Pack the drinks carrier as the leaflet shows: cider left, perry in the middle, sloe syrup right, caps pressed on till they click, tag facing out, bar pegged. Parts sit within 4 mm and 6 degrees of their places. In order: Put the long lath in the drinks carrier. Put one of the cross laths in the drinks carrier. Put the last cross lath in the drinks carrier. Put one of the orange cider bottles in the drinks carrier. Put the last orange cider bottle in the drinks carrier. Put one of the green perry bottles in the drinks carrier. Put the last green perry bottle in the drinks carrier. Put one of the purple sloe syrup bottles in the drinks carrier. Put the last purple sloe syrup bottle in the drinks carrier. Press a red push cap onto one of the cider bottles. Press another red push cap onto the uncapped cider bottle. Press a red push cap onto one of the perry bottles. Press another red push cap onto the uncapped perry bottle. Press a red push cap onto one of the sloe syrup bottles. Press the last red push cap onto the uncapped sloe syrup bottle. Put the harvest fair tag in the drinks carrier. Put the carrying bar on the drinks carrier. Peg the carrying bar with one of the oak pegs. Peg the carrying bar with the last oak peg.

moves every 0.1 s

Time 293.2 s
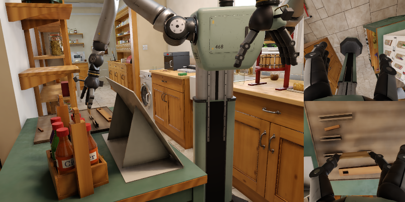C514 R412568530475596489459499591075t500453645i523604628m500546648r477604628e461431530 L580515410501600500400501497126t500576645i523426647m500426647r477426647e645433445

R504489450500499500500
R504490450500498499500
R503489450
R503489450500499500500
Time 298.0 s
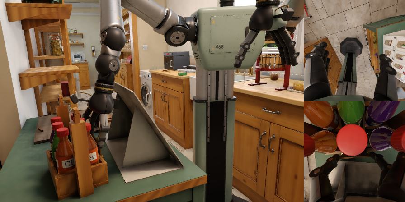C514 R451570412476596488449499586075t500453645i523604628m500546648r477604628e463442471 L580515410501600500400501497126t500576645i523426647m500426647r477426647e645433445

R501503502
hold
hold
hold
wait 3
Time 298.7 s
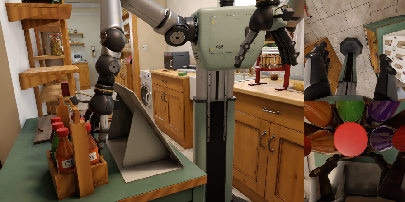C514 R451570413476596488449499586075t500453645i523604628m500546648r477604628e463442471 L580515410501600500400501497126t500576645i523426647m500426647r477426647e645433445

R501505500
R501511500
R501513501
R501511501
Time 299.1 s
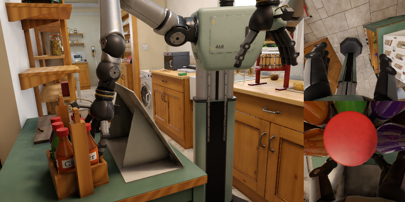C514 R451575412476596488449498586075t500453645i523604628m500546648r477604628e462445469 L580515410501600500400501497126t500576645i523426647m500426647r477426647e645433445

R501506502
Rt500497500
Rt500495500
R500501501t500493500
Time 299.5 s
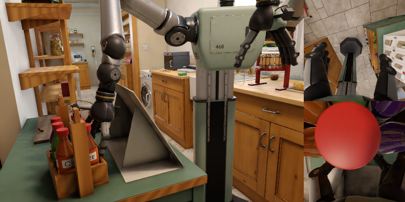C514 R451576413476596488449498586078t500449645i523604628m500545647r477604628e463446468 L580515410501600500400501497126t500576645i523426647m500426647r477426647e645433445

hold
Rt500499500
Rt500495500m500508500
hold
Rm500508499
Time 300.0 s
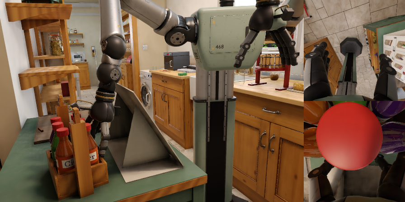C514 R451576412476596488449498586085t500444645i523604628m500547647r477604628e463446467 L580515410501600501400501497126t500576645i523426647m500426647r477426647e645433445

Rt500497500m500508499
Rm500508499
Ri500499501
Rt500497500m500504500
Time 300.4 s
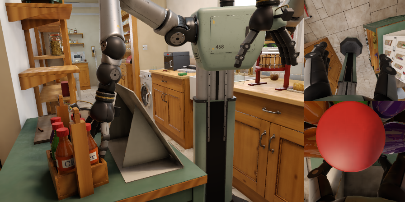C514 R451576412476596488449498586095t500442645i523604628m500555646r477604628e462446468 L580515410501600500400501497126t500576645i523426647m500426647r477426647e645433445

Rt500497500m500500501
Rm500497502
Rt500499500
Rt500502500m500497502
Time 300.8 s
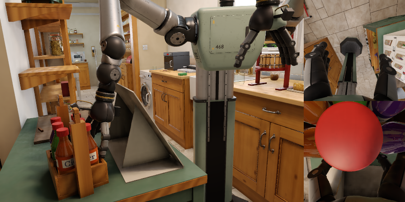C514 R451576412476596488449498586098t500440645i523603628m500555647r477604628e462446468 L580515410501600500400501497126t500576645i523426647m500426647r477426647e645433445

Rm500496502
hold
R500493501t500502500m500495501
R500481502m500495500
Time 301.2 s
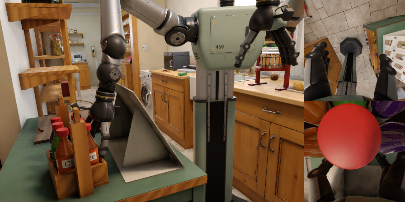C514 R451575412476596488449498586094t500441645i523603628m500553649r477604628e463445468 L580515410501600501400501497126t500576645i523426647m500426647r477426647e645433445

R499470507m500500499
R496465515m500503498
R490468526m500504498
R484477538m500503499
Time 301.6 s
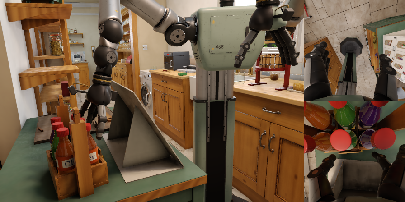C514 R448562418476596487449499586093t500442645i523603628m500553647r477604628e461437480 L580515410501600501400501497126t500576645i523426647m500426647r477426647e645433445

R481487541m500502500
R483495536m500502500e498492525
R489503527501500501500e499497513
R495512515e495506502
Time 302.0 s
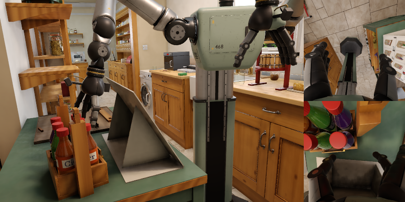C514 R440559433476596487449499586095t500443645i523603628m500556647r477604628e459433493 L579515411501600500400501497126t500576645i523426647m500426647r477426647e645433445

R498514507
hold
hold
hold
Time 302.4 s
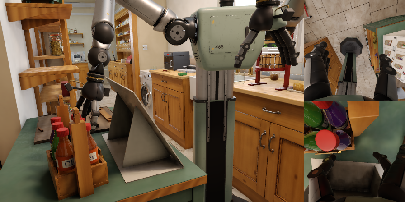C514 R439563435476596488449498586095t500443645i523603628m500556647r477604628e458436493 L580515410501600501400501497126t500576645i523426647m500426647r477426647e645433445

hold
Rt500499500i500499501m500501500r500499501
Rt500494501i500492506m500506500r500492506
Rt500491502i500482513m500511501r500481513
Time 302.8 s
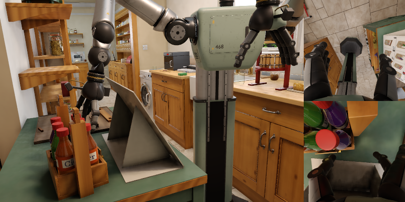C514 R439563435476596488449498586098t500441645i523601630m500557647r477602630e458435493 L580515410501600500400501497126t500576645i523426647m500426647r477426647e645433445

Rt500487501i500475515m500513500r500475516
Rt500488500i500478512m500509500r500478512
Rt500491499m500507499
Ri500494503
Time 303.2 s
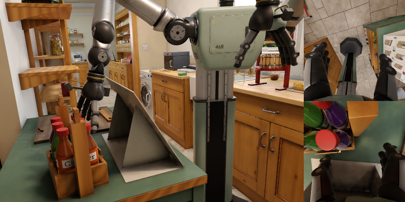C514 R439563435476596488449498586126t500427646i523576645m500571647r477576645e458435493 L580515410501600500400501497126t500576645i523426647m500426647r477426647e645433445

Rt500497499m500503500r500498501
R501499501
R501494503500502500500t500503499i500496500m500496500r500495500
R499485507500504499500t500507500i500492500m500491500r500492500
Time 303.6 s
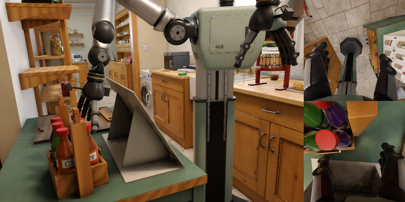C514 R439562435476596488450498587126t500425645i523573647m500573647r477573647e458435493 L580515410501600501400501497126t500576645i523426647m500426647r477426647e645433445

R496483516500507499500t500509500i500490500m500489500r500490500
R493491529501510498500t500510500i500490500m500490500r500490500
R489500540501513498500t500509500i500490500m500490500r500490500
R486505547501516497500t500508500i500490500m500489500r500489500
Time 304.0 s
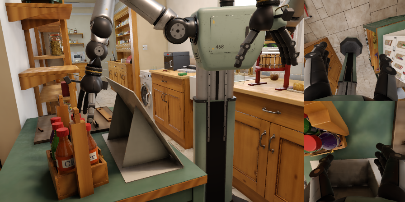C514 R436559446477597493463498593105t500437646i523560647m500559647r477560647e459431501 L580515410501600501400501497126t500576645i523426647m500426647r477426647e645433445

R484506550501518497500t500506500i500489500m500489500r500489500
R485506550500519497500t500506499i500489500m500489500r500489500
R487506547500519497500t500507499i500489500m500489500r500489500
R487506547501519497500t500508499i500489500m500489500r500488500e502499513
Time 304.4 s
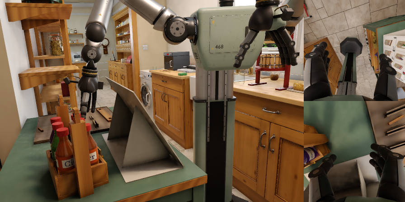C514 R428562467480598499490499600084t500444645i523547647m500546647r477546647e459430511 L580515410501600501400501497126t500576645i523426647m500426647r477426647e645433445

R487505546500519497500t500509500i500489500m500489500r500488500e502499512
R488505545500519497500t500510500i500490500m500495500r500495500e501500514
R490505544500518497500t500510500i500495500m500495500r500495500
R493506545499518497500t500510500i500497500
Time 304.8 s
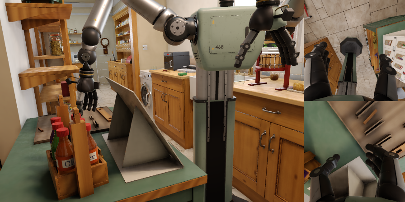C514 R422565486486599504519499598065t500454645i523536647m500537647r477537647e460430518 L580515410501600501400501497126t500576645i523426647m500426647r477426647e645433445

R496505545499518498500t500510500
R498505546499519498500t500501500i500497500m500498500r500498500
R501505547499519497500t500505499i500495499m500495499r500496499
R503505546498518497500t500502500i500499500m500499500r500499500
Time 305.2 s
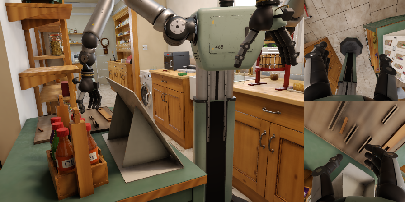C514 R420567506491599505546499589055t500460645i523533647m500534647r477534646e460430526 L580515410501600501400501497126t500576645i523426647m500426647r477426647e645433445

R506506546498518498500t500503500i500500499m500499500r500499500
R507506548498519498500t500502500i500502500m500502500r500501500
R508505550498519498500t500502500m500501500r500501500
R509506551498518498500
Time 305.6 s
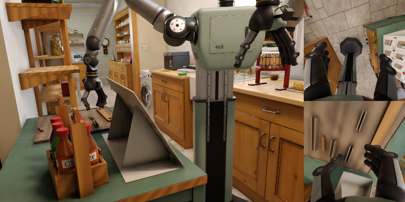C514 R422570527496600504569500572053t500463645i523533646m500534647r477533646e462431535 L580515410501600501400501497126t500576645i523426647m500426647r477426647e645433445

R510506552498518498500e506507526
R510506553498518498500
R509508549498516499500e503508519
R508509541498512499500e497508508
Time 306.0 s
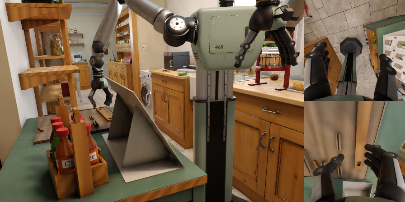C514 R425574549499600501586500552052t500464645i523534646m500534647r477534646e465434545 L580515411501600501400501497126t500576645i523426647m500426647r477426647e645433445

R506512528499508499500e494511505
R503517514500505500500e492516505
R501516504
R501508502
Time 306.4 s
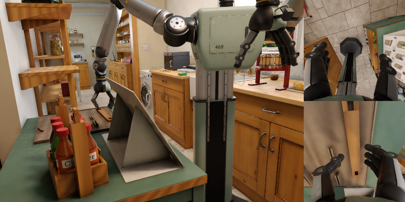C514 R426580557500600500590500544052t500464645i523534646m500534647r477534646e462439547 L580515410501600501400501497126t500576645i523426647m500426647r477426647e645433445

hold
hold
hold
hold
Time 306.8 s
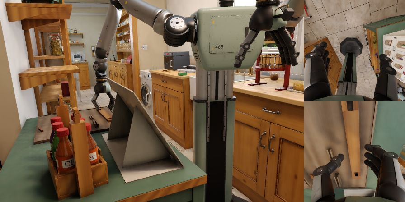C514 R427581557500600500590500544052t500464645i523534646m500534647r477534646e462440547 L580515410501600500400501497126t500576645i523426647m500426647r477426647e645433445

hold
hold
hold
R501501501499500500500
R500505500
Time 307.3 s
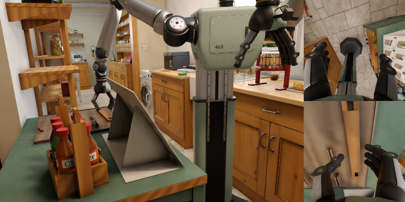C514 R427581557500600500590500544052t500464645i523534646m500534647r477534646e462440548 L580515410501600501400501497126t500576645i523426647m500426647r477426647e645433445

R500508500
R500510501
R500511501
R501511500
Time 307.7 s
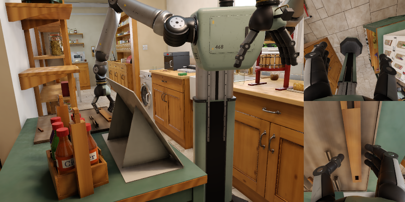C514 R426586557500600500590500544052t500464645i523534646m500534647r477534646e459444548 L580515410501600501400501497126t500576645i523426647m500426647r477426647e645433445

R501508501
R501505501
R501503501
R501502501
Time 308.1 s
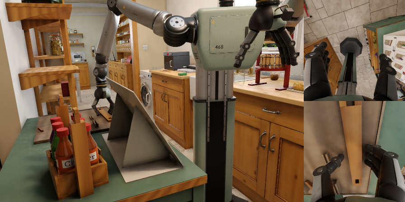C514 R426589557500600500590500544052t500464645i523534646m500534647r477534646e458446548 L580515410501600501400501497126t500576645i523426647m500426647r477426647e645433445

hold
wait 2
Rt500503500i500497500m500497500r500497500
Rt500505500i500495500m500495500r500495500
Rt500505500
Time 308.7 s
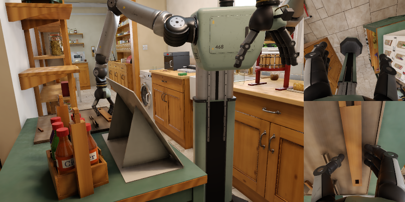C514 R426589557500600500590500544049t500466645i523532646m500533647r477532646e458447548 L580515410501600501400501497126t500576645i523426647m500426647r477426647e645433445

Rt500505500i500495500m500495500r500495500
Rt500505500i500495500m500495500r500495500
Rt500505500i500495500m500495500
Rt500505500i500495500m500495500r500496500
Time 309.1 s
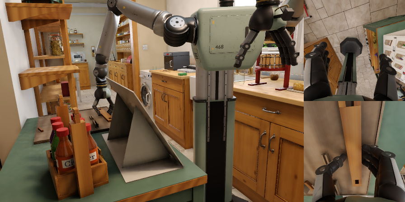C514 R426589557500600500590500544040t500471645i523527646m500529647r477526646e458447548 L580515410501600501400501497126t500576645i523426647m500426647r477426647e645433445

Rt500505500i500496500m500495500r500496500
Rt500505500i500495500m500495500r500495500
Rt500500499i500501500m500495500r500501500
Rt500501500i500499500m500499500r500499500
Rt500506498i500498499m500498499r500497499
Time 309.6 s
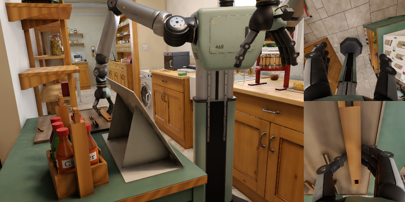C514 R426589557500600500590500544034t500473645i523525647m500525647r477525647e458446548 L580515410501600501400501497126t500576645i523426647m500426647r477426647e645433445

Rt500510497i500496499m500497499r500495499
Rt500513497i500494499m500495499r500494499
hold
Rt500511497m500494499
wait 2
R501498500
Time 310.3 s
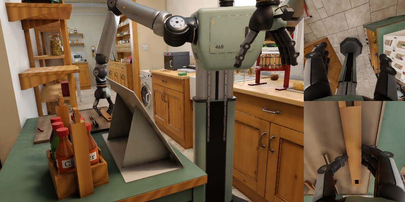C514 R426589557500600500590500544031t500475645i523525647m500525647r477524647e458447548 L580515410501600501400501497126t500576645i523426647m500426647r477426647e645433445

R501496500
R501494501
R501492501
R501490501
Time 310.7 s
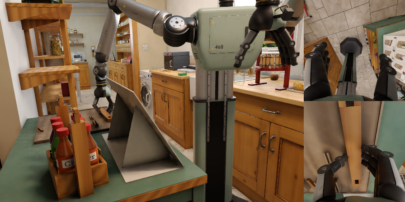C514 R426586556500600500590500544031t500475645i523525647m500525647r477524647e459445548 L580515410501600501400501497126t500576645i523426647m500426647r477426647e645433445

R501490501
R501490501
R501490501
R501491501
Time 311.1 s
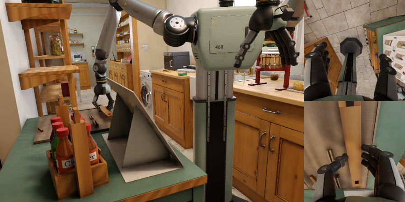C514 R426582556500600500590500544031t500475645i523525647m500525647r477524647e460441547 L580515410501600500400501497126t500576645i523426647m500426647r477426647e645433445

R501492501
R501495501
Rt500510497r500493498
R501499501
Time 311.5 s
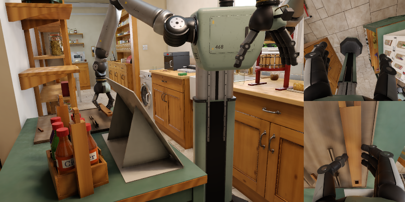C514 R426581557500600500590500544031t500475645i523525647m500524647r477524647e461440547 L580515410501600501400501497126t500576645i523426647m500426647r477426647e645433445

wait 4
R501500501
hold
hold
hold
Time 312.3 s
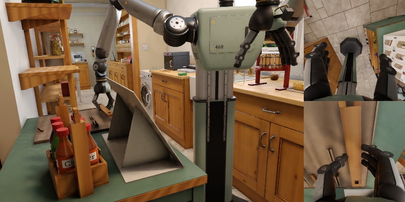C514 R426581557500600500590500544031t500475645i523525647m500524647r477524647e461440547 L580515410501600501400501497126t500576645i523426647m500426647r477426647e645433445

R497490489
R492481477
R489474468
R487470462
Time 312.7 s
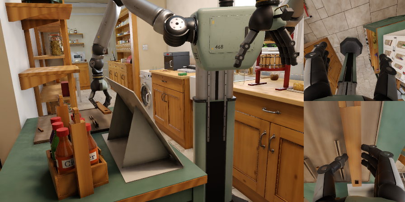C514 R423574548500600500590500544031t500475645i523525647m500524647r477524647e463435543 L580515410501600500400501497126t500576645i523426647m500426647r477426647e645433445

R486467460500499500500
R486468460e506485485
R485468459e505487486
R485468460500499499500
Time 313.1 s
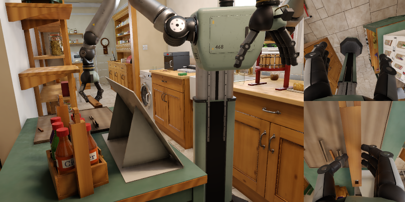C514 R417561529500600500589500545031t500475645i523524647m500524647r477524647e466427536 L580515410501600500400501497126t500576645i523426647m500426647r477426647e645433445

R485467460
R485467459500499500500
R485468459
R485468459499499500500
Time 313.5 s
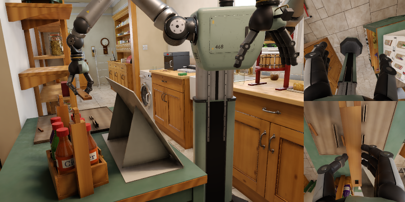C514 R410547510500600501589500546031t500475645i523524647m500524647r477524647e468422528 L580515410501600500400501497126t500576645i523426647m500426647r477426647e645433445

R486467460
R486467459500499500500
R487469458500499500500
R489471456
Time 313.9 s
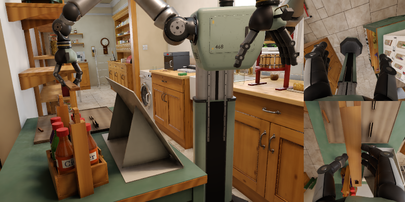C514 R404533491500600501588500548031t500475645i523524647m500524647r477524647e469420519 L580515410501600500400501497126t500576645i523426647m500426647r477426647e645433445

R493474454500499500500
R497477451
R502482449499499500500
R507487449499499500500
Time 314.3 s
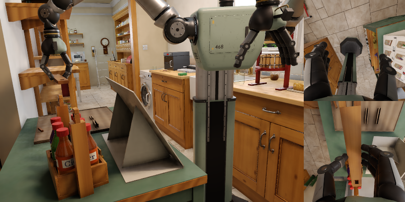C514 R403524469500600501587499549031t500475645i523524647m500524647r477524647e469420507 L580515410501600500400501497126t500576645i523426647m500426647r477426647e645433445

R512492449500499500500e493508478
R516496449500499500500e490512480
R517498449e493511476
R517498450500499500500
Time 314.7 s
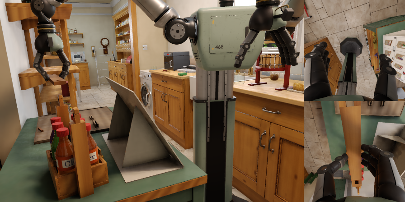C514 R410522446501600501587499550031t500475645i523524647m500524647r477524647e467423498 L580515410501600500400501497126t500576645i523426647m500426647r477426647e645433445

R518498450
R519498448499499500500
R519498449499499500500
R518498450
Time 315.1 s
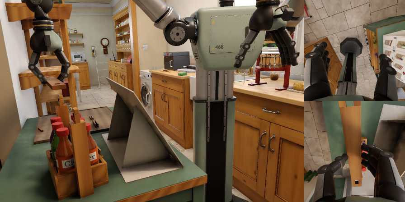C514 R418522424500600501586499551031t500475645i523524647m500524647r477524647e469426483 L580515410501600500400501497126t500576645i523426647m500426647r477426647e645433445

R517498450
R517499452
R515501460499499500500
R511504470i500493498m500494498
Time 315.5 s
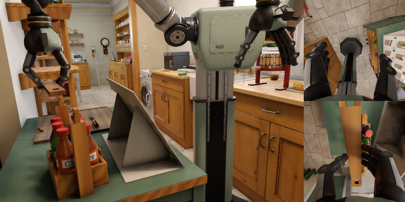C514 R425522403500600501586499552031t500475645i523524647m500524647r477524647e474431468 L580515410501600500400501497126t500576645i523426647m500426647r477426647e645433445

R507511483
R503516495
R501511501
R501503502500500500500
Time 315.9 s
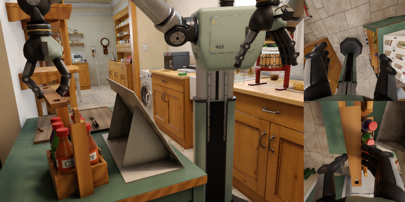C514 R427528398501600501585499552031t500475645i523524646m500524646r477524647e473435464 L580515410501600500400501497126t500576645i523426647m500426647r477426647e645433445

hold
hold
hold
hold
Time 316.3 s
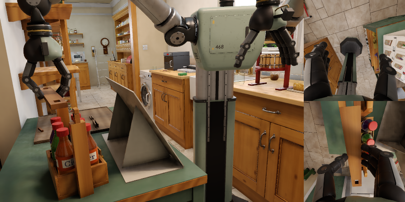C514 R427528398501600501585499552031t500475645i523524646m500524646r477524647e473435464 L580515410501600501400501497126t500576645i523426647m500426647r477426647e645433445

hold
R501497502
hold
hold
